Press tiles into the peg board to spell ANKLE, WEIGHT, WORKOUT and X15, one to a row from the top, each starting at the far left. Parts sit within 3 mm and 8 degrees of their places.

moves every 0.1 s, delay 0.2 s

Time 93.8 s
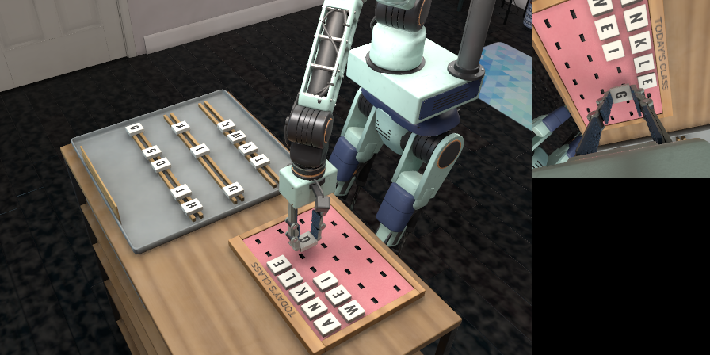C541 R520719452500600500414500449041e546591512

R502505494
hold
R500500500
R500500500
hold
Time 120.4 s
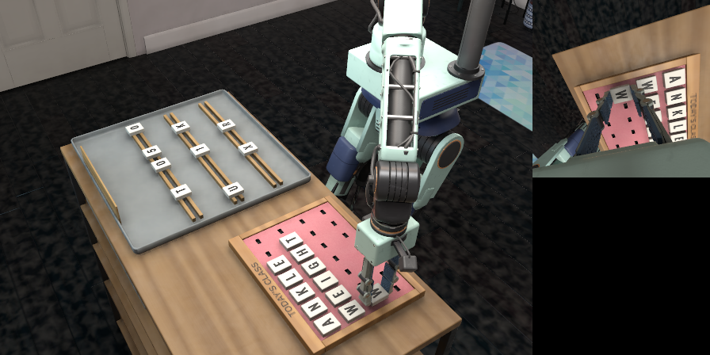C541 R551725424500600499414500449041e561606496

R500505501
hold
hold
R500502501500500500500
R500502500500500500514
R500502500500500500506
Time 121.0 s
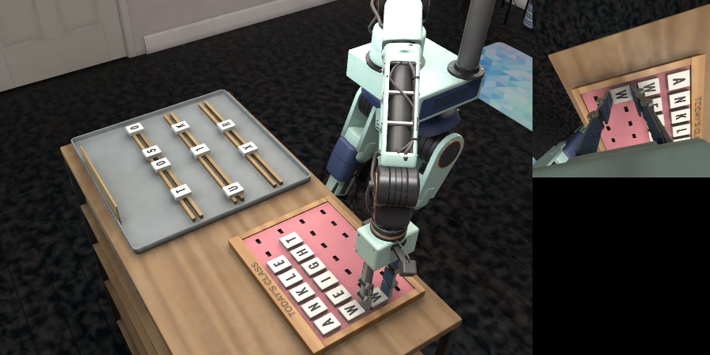C541 R552728424500600499414499449041e561607495

hold
hold
R499498500
R499492500
R498485502500500500511
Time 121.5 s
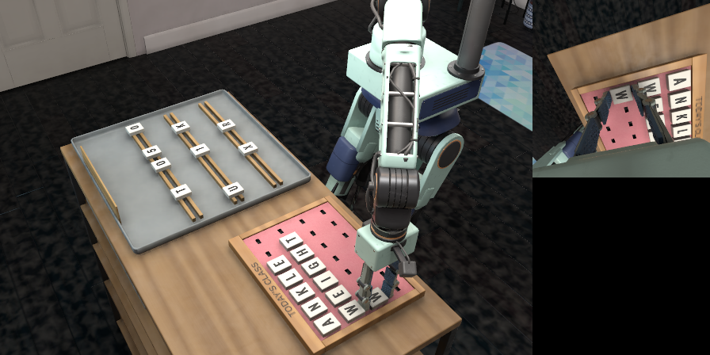C541 R552728424500600499414499449047e561608495

R489480509
R478480518
R467486527
R462494532
R460499535
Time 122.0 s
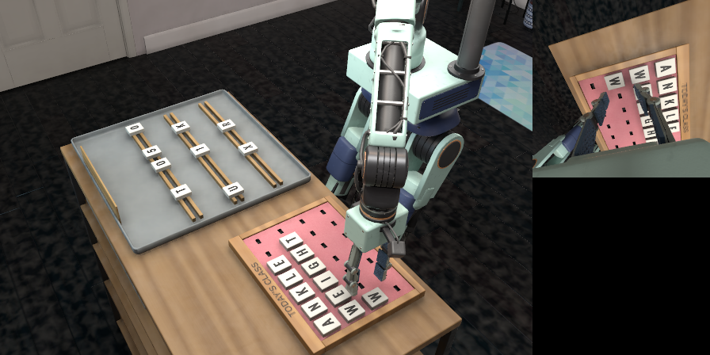C541 R545720429500600498414499449058e559601499

R461500535
R461500535
R459500535
R459500535
R460501534
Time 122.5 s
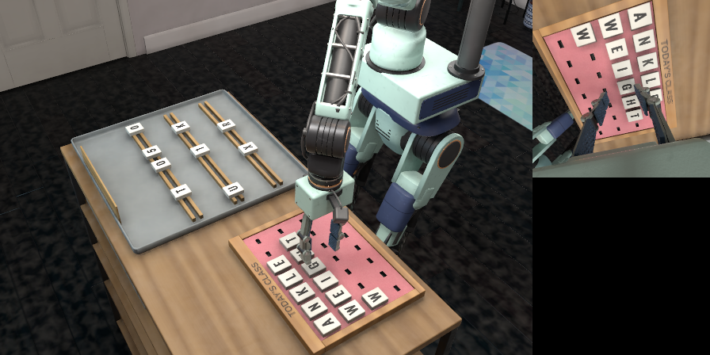C541 R523719448500600498414499449058e548592510

R459501535
R459500535
R458500537
R460500536e484498517
R459500536
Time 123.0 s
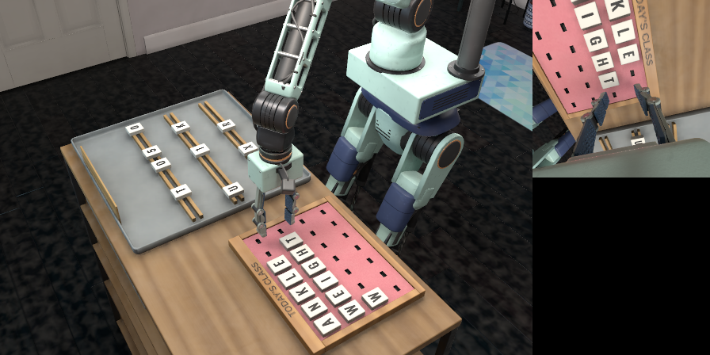C541 R501719468500600499414499449058e537589522

R459499536
R459500536
R459500535
R460500535
R460500536
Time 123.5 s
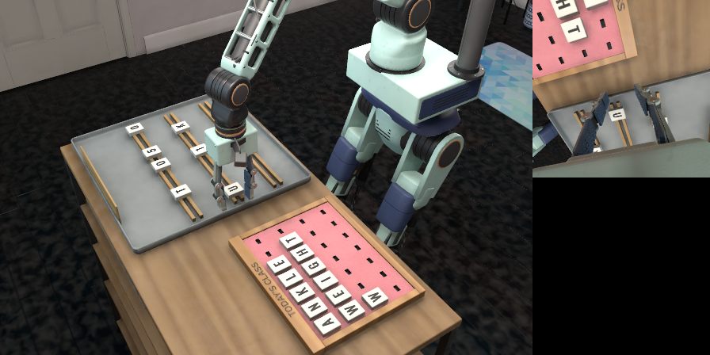C541 R479719488500600499414499449058e526589533

R460501536
R459501536
R459500536
R459499536
R459499535
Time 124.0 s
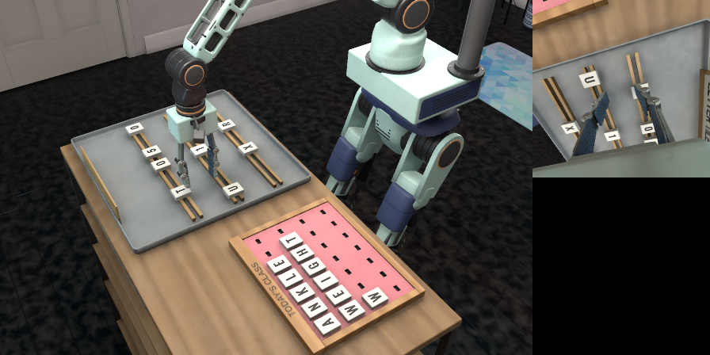C541 R457719508500600499414499449058e516594544

R460500534
R464504531
R471507525
R481509516
R489508509
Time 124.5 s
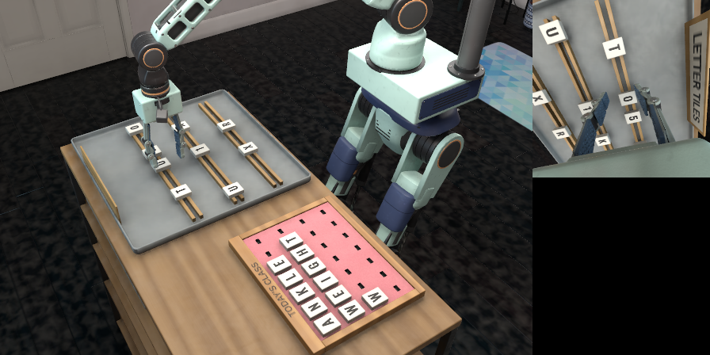C541 R437720526500600499414500449058e506603554

R495506504
R498502502
hold
hold
hold
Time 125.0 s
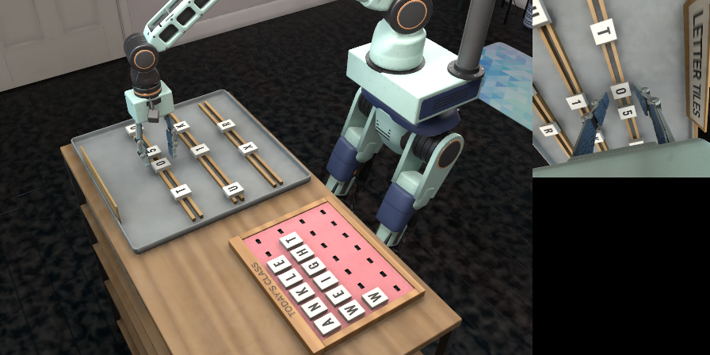C541 R432723530500600499414499449058e503608556

R500508501
R500516502
R500514502
R500507501
hold
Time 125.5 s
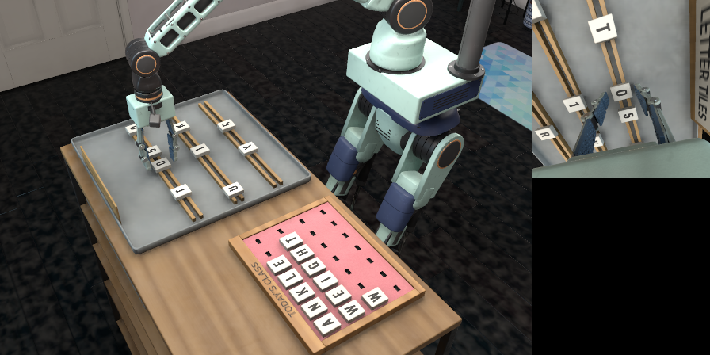C541 R432728531500600499414499449058e502609556

hold
hold
R500500500500500500472
hold
hold
hold
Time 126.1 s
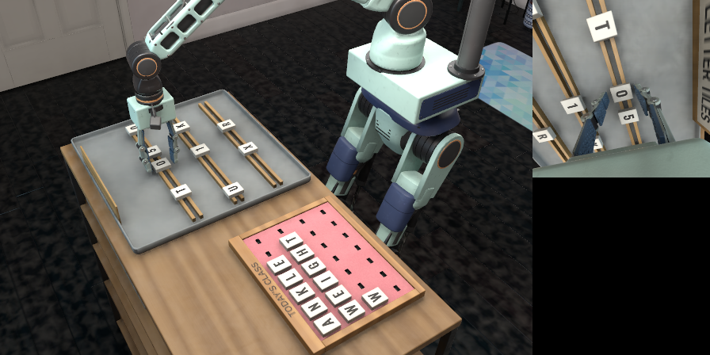C541 R432728531500600499414499449058e502610556

hold
hold
R501495499
R501487499
R506480495
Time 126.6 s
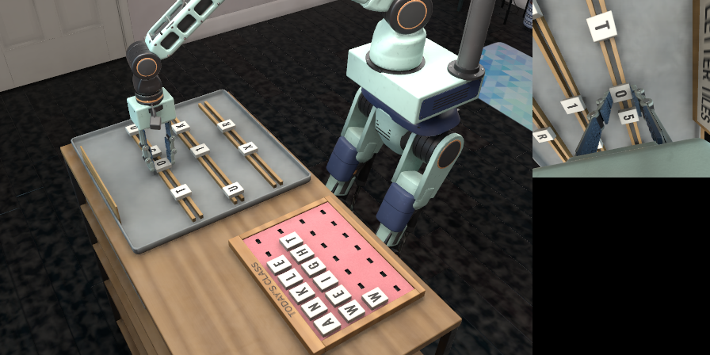C541 R432728531500600499414499449041e502610556

R515477488
R526480478
R535488471
R540495466
R541498464e520483478
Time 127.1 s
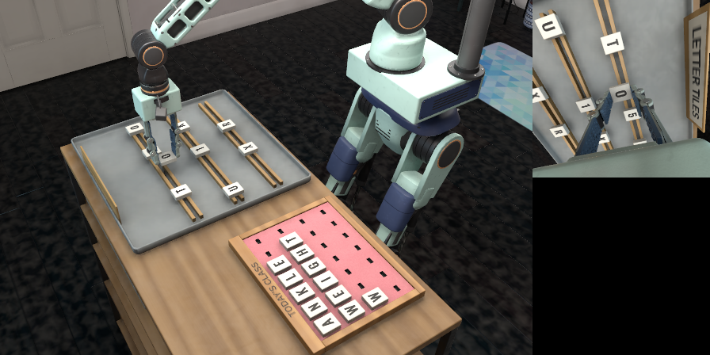C541 R439719525499600499414499449041e507601555

R541499465
R541500465
R542501465
R542501466
R543501467
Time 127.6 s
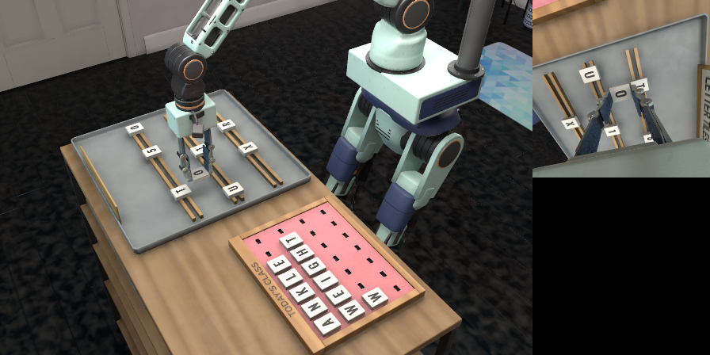C541 R461718506499600499414499449041e518591544

R543500466
R543500465
R543500464
R542500465
R542499464
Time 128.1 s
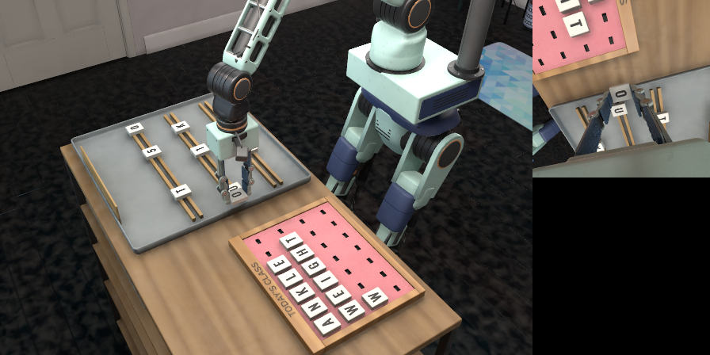C541 R484718487499600499414499449041e528587533

R541499465
R543498465
R543500465
R543501465
R542502465
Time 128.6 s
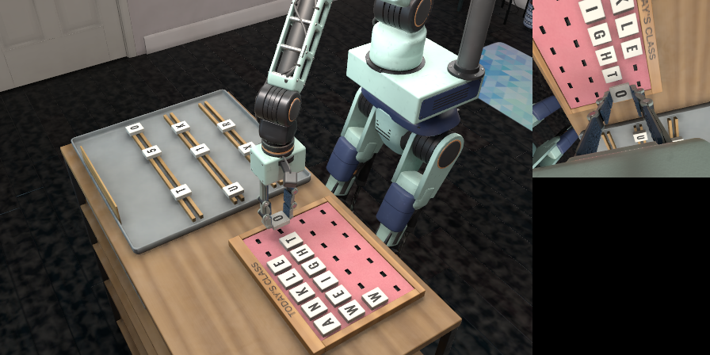C541 R507717467499600499414499449041e539587522

R542501464
R542501463
R540502464
R537503466
R532505472e519513482
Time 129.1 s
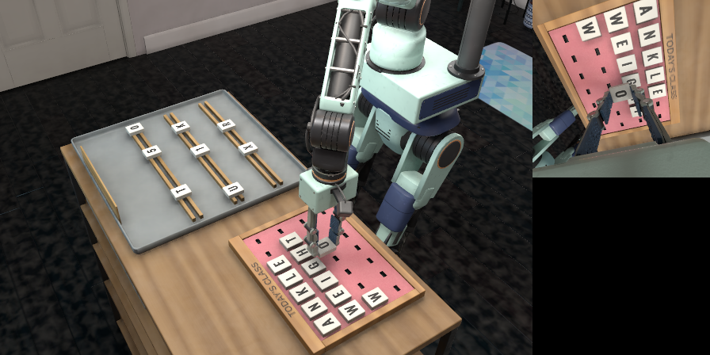C541 R530718448500600499414499449041e550591511

R525506479
R516506487
R508505493
R503503497
hold
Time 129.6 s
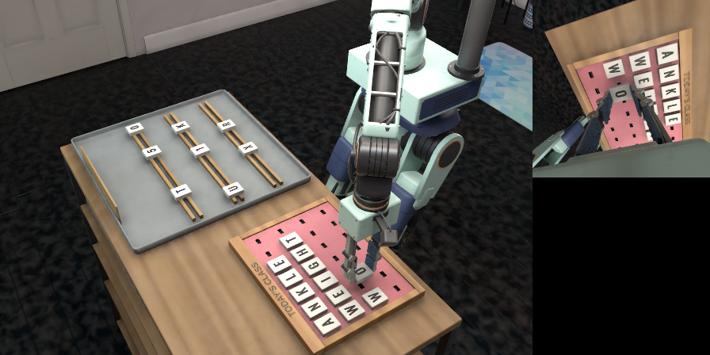C541 R545721434499600499414499449041e558597502

R500501500
hold
hold
hold
R499506501
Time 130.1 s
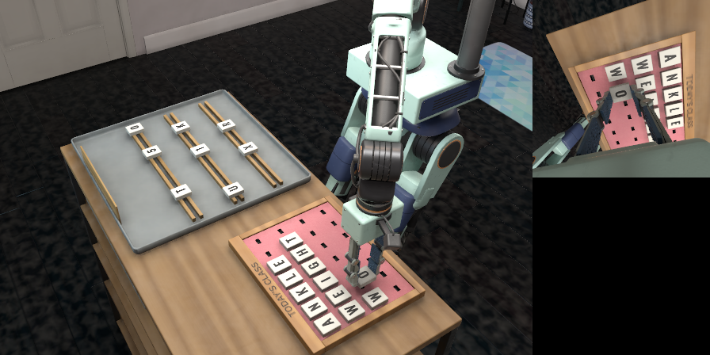C541 R546722433500600499414499449041e559598502

R498512502
R498513502
R500510501
R501508500
R501509501
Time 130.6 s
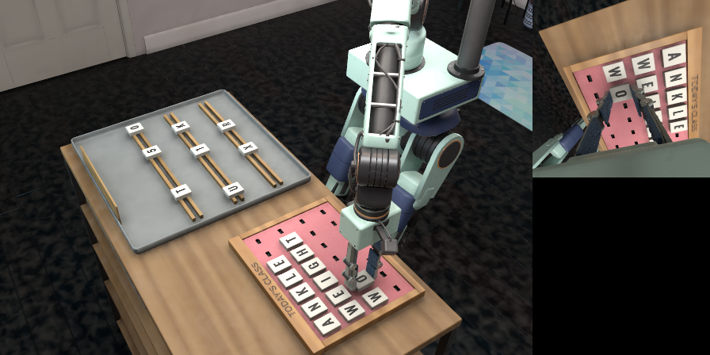C541 R545726434500600499414499449041e558600501

R500509501
hold
hold
R500502501
R500501501500500500515
R500501501500500500506
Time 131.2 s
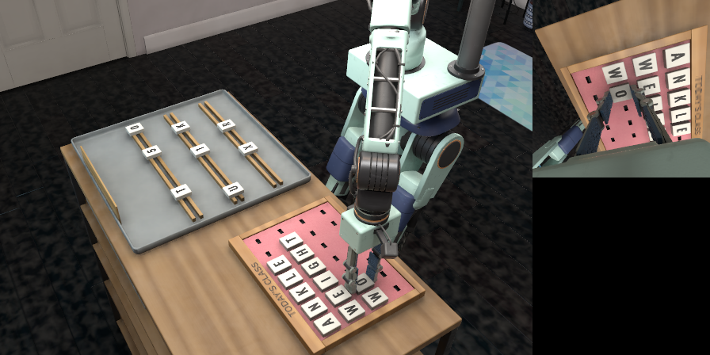C541 R546728434500600499414499449041e558601500

hold
hold
R500498500
R500493500
R499486502500500500511
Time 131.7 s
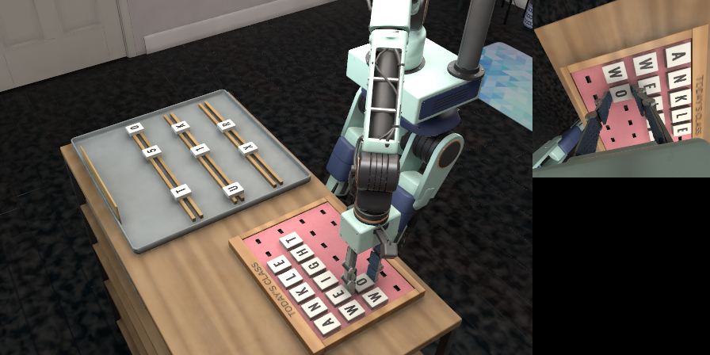C541 R546728434500600499414499449047e558601500

R493482512
R486481524
R480487536
R476494542
R474498544
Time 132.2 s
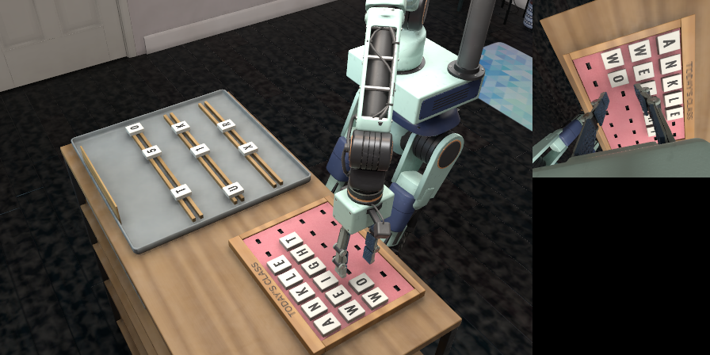C541 R542721441500600498414499449058e557594505

R474500544
R474501546
R474501547
R476501547
R476501547
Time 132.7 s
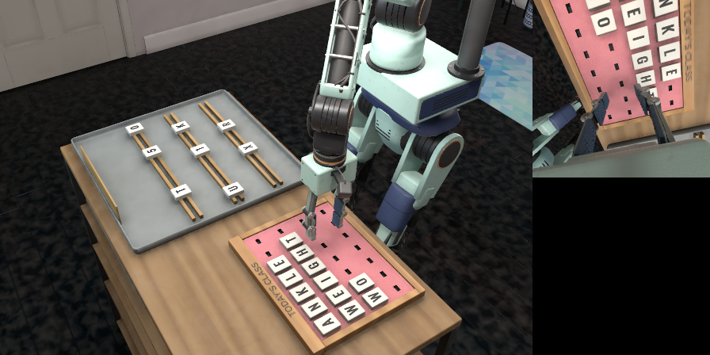C541 R528720466500600498414499449058e549584519

R475501547
R473500547
R475499546
R475499545
R475499546
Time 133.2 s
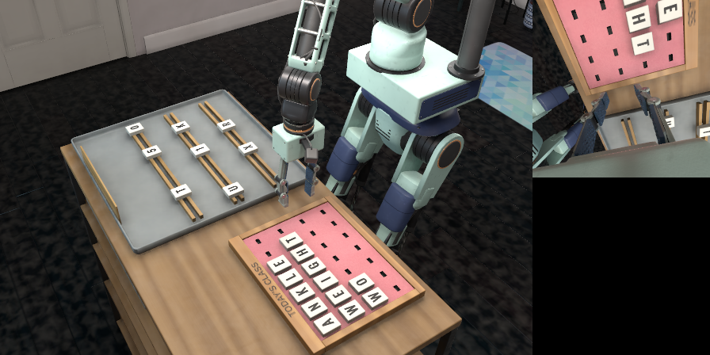C541 R514720492500600498414499449058e542578533

R475499546
R475499546e492496522
R475499547
R474499546
R475500547
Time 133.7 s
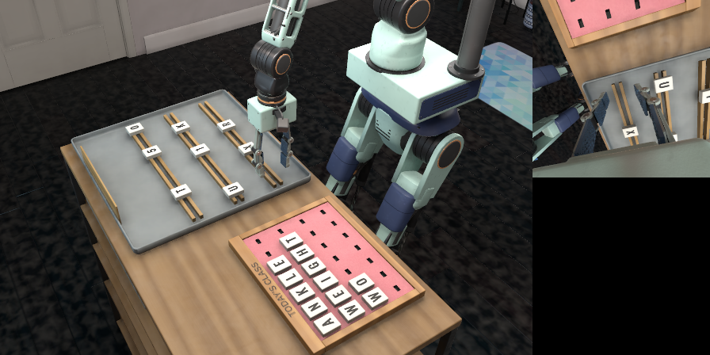C541 R501720517500600498414499449058e536575547

R475501546
R475501546
R474500545
R473500546
R473501546
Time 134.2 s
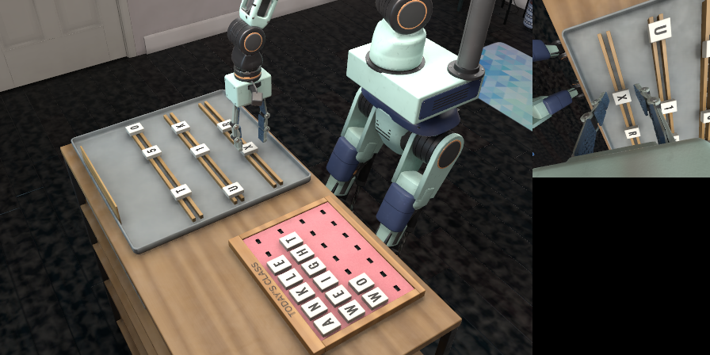C541 R488720542500600498414499449058e531575561

R474502547
R478504542
R482505534
R488507522
R494508512
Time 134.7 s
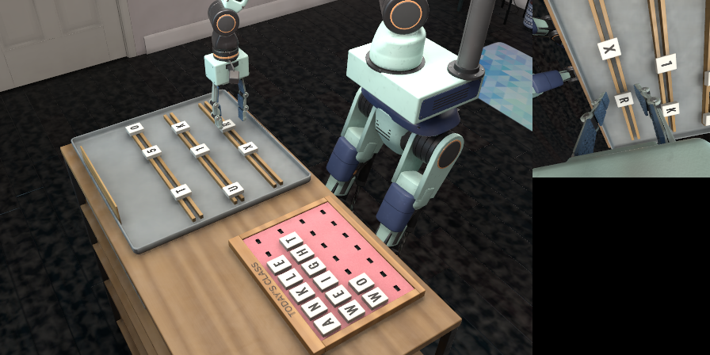C541 R475721567500600498414499449058e525578576

R497505505
R499501501
R500500500
hold
hold
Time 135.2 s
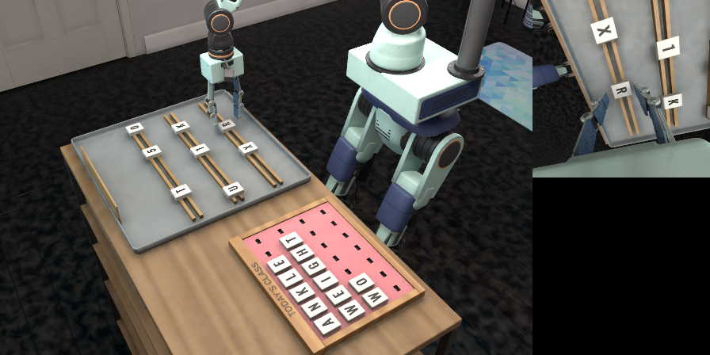C541 R472723572500600499414499449058e522581580

hold
R500507499
R500514499
R500512500
R500506501
hold
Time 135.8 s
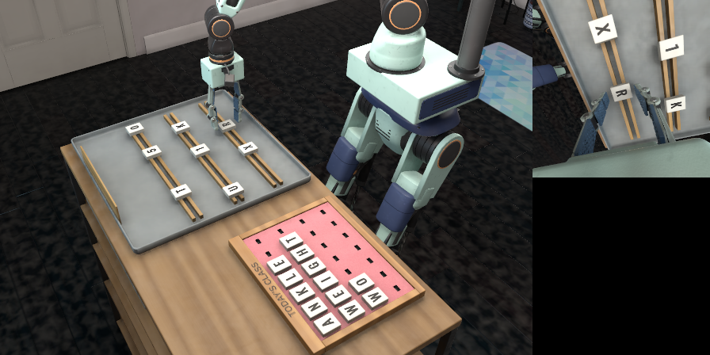C541 R472727571500600499414499449058e520583579

hold
R500500500500500500472
hold
hold
hold
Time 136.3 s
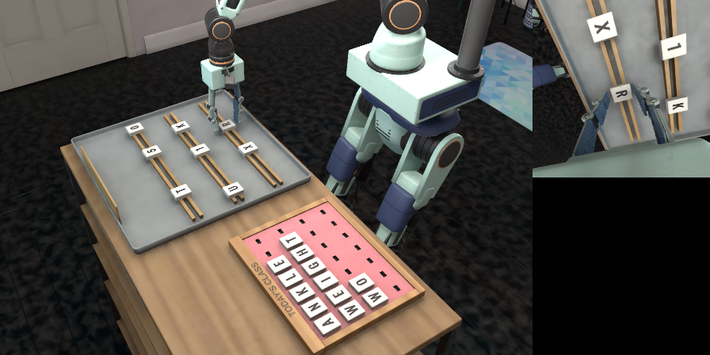C541 R472728572500600499414499449051e519584579

hold
hold
R500499500
R500492500
R502484498
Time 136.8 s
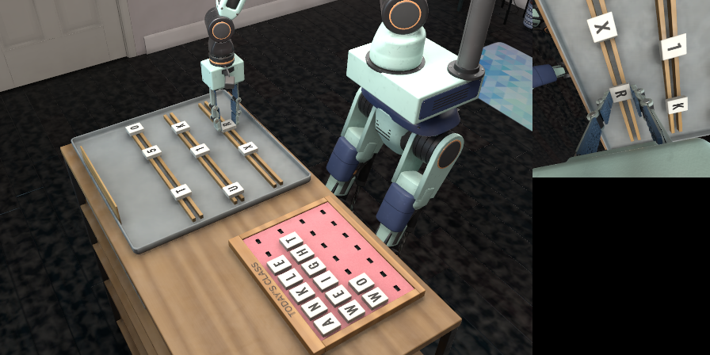C541 R472728572500600499414499449041e519584579

R507478488
R512476476
R518483464
R523492456
R525498453
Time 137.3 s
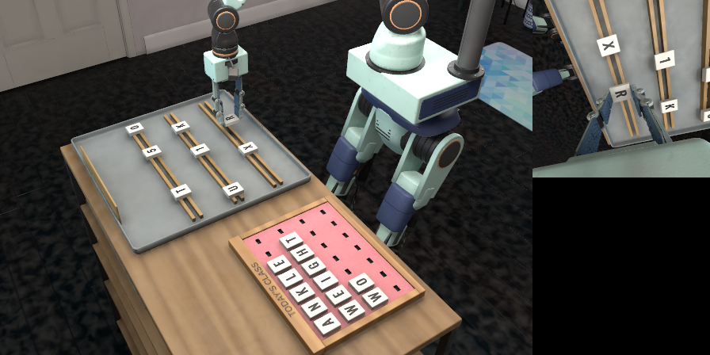C541 R476718564499600499414499449041e526578577

R526500453
R525501454e510496471
R525501453e510497471
R525500453e510499474
R525499454e510499476
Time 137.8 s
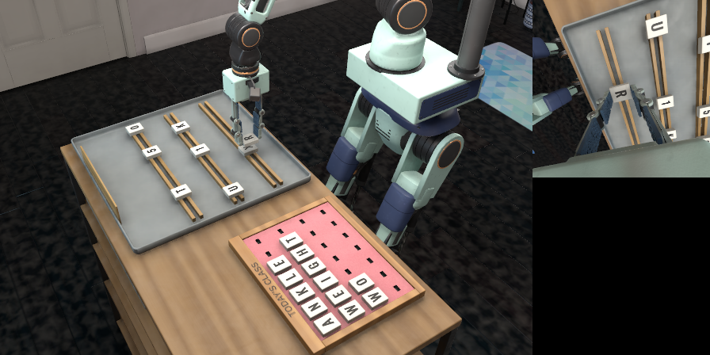C541 R489718539500600499414499449041e532574562

R525499453e510500477
R526500453
R526501455
R526500455
R526500453
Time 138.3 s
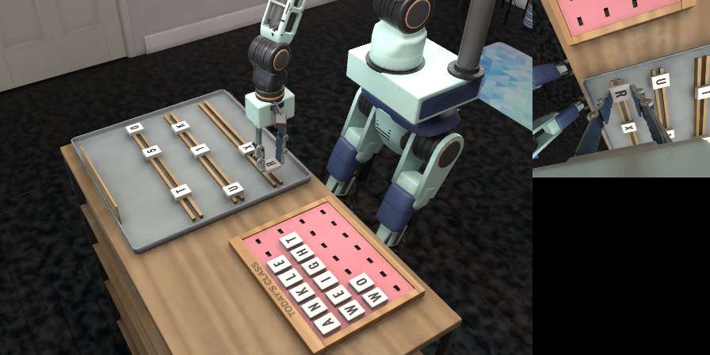C541 R503717513500600499414499449041e538574548

R526500453
R526500453
R526500453
R526500453
R527500453
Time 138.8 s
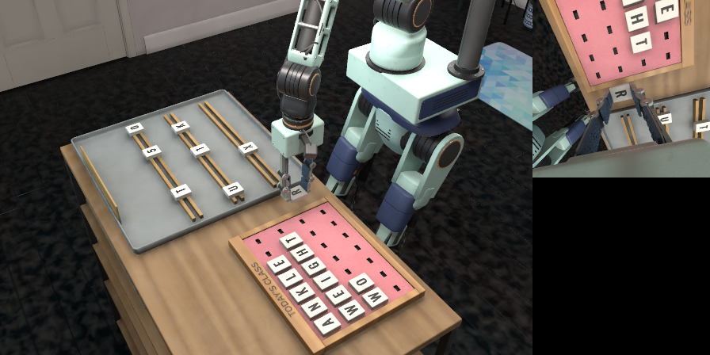C541 R517717487500600499414499449041e543576534

R527500452
R528500450
R527501452
R525501456
R522503461
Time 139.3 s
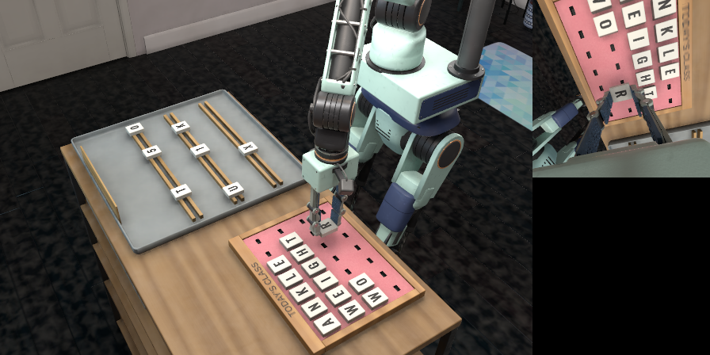C541 R531717461500600500414500449041e549583520

R519507467
R512509477
R506508487
R502505495
R500502498
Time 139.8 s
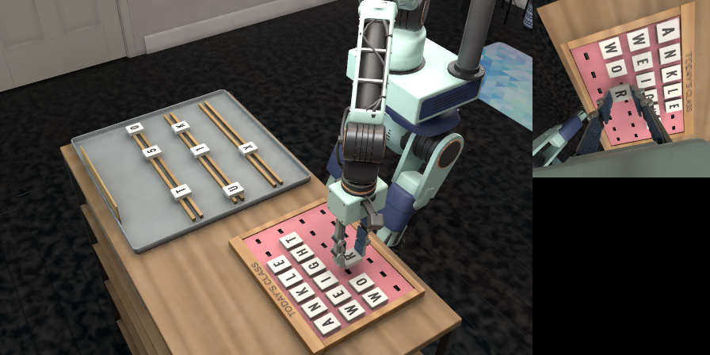C541 R541721443500600500414500449041e554592508

R500501500
R500501500
hold
hold
hold
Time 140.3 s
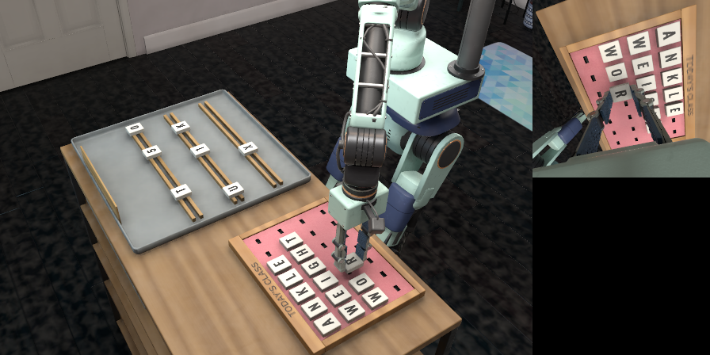C541 R541722442500600499414499449041e554593507

R499505501
R499510501
R499512501
R499511501
R500509501
R501508501
R501506501
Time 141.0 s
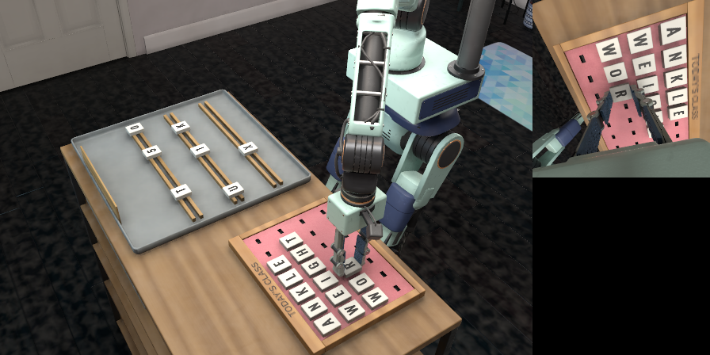C541 R540726443500600499414499449041e553595505

hold
hold
R501502501
R500501501500500500514
R500501501500500500506
hold
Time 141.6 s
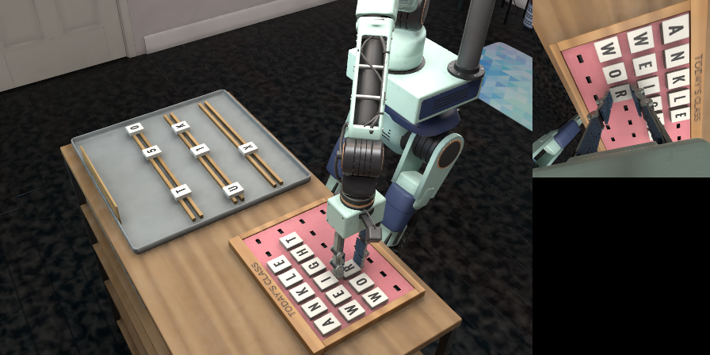C541 R540728443500600499414499449041e553596505

hold
R500498499
R500492500
R498486502500500500511
R490482513
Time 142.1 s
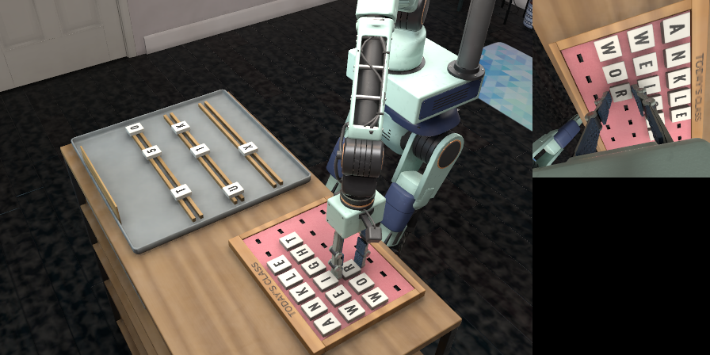C541 R540728443500600499414499449047e553596505

R481481524
R473487534
R468495539e488485522
R466500541
R467501542
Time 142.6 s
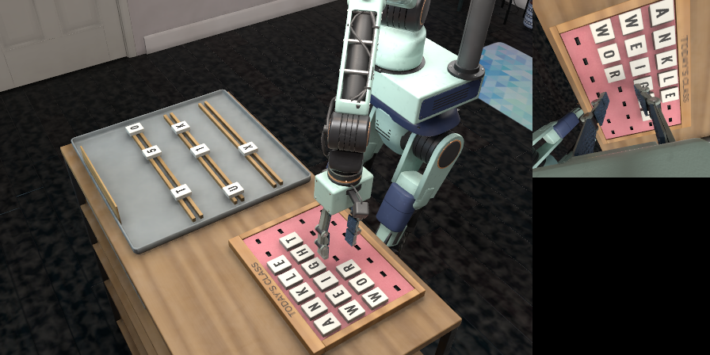C541 R533720453499600498414499449058e550588513

R465501544
R465501543
R465500542
R465499542
R466499543
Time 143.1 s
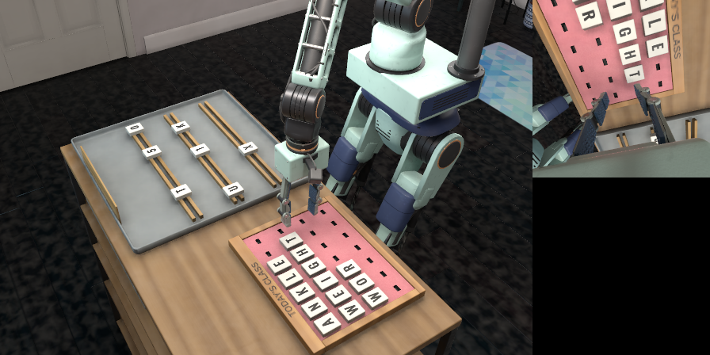C541 R515720476500600498414499449058e542582526

R466500544
R465500543
R465500542
R466500541
R466500542
